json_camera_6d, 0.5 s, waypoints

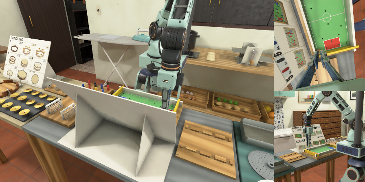R 115 75 616, 0 86 51, 42 -47 78, 10. Base. Camera 1296, 1 -86 -50
{"arm": {"position": [0.115, 0.075, 0.616], "rotation": [-0.907, -0.219, 0.359, 0.420, -0.466, 0.779], "gripper": 0.010}, "base": [0.000, 0.000, 0.000]}

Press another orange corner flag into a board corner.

{"arm": {"position": [-0.052, 0.027, 0.669], "rotation": [-0.903, -0.221, 0.368, 0.429, -0.458, 0.778], "gripper": 0.015}, "base": [0.000, 0.000, 0.000]}
